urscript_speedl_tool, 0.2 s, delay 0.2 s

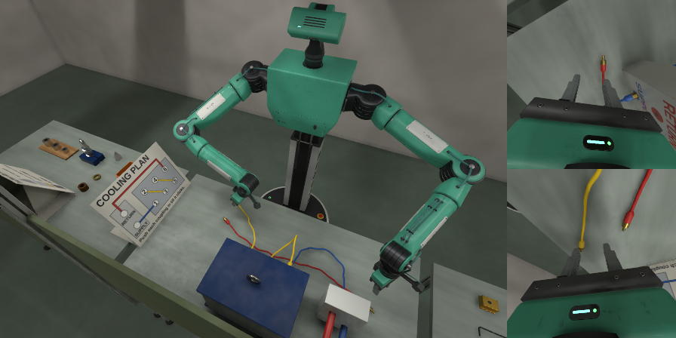R -98 1049 734, -29 92 24, -62 1 -79, 45. L 452 1012 311, 7 99 -15, -87 -1 -49, 45. Base. Camera 1138, -1 74 67, 100 2 0

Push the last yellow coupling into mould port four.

speedl(in_tool([-0.079, -0.046, 0.085, 0.13, 0.00, 0.33]), a=5) # right
rq_move(150) # right
speedl(in_tool([0.000, 0.000, 0.000, 0.00, 0.00, 0.00]), a=5) # left
rq_move(152) # left
set_base([0.000, 0.000, 0.00])
